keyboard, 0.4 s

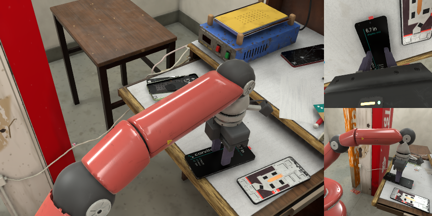R 141 628 521, -1 100 -1, 39 -1 -92, 36. Camera 649, 0 68 74, 100 0 0

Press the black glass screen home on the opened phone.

> a1 r3 s1
